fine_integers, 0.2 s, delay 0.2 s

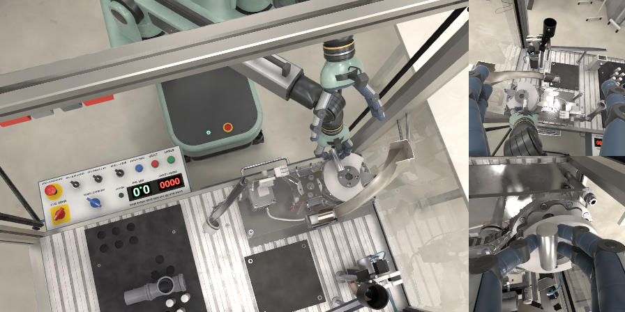R 610 262 1058, 34 17 -93, -6 99 16, 18, tips 0 -17 145, 12 18 147, -12 18 147. L 615 197 1422, 75 3 -66, 8 -100 5, 126, tips 0 75 145, 12 -74 147, -12 -74 147. Camera 823 -123 2298, -22 8 -97, 27 96 2
61048,26197,105766,-464,27798,2333,1809,0,-1732,14493,1152,1781,14651,-1152,1794,14652,61483,19707,142157,28524,1466,12861,12610,0,7515,14544,1152,-7409,14653,-1151,-7409,14652

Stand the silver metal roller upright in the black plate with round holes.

61257,24679,109366,-459,27797,2331,310,0,-184,13922,1152,535,14245,-1152,543,14246,61463,19697,142164,28523,1467,12862,12610,0,7516,14543,1151,-7410,14652,-1151,-7410,14652
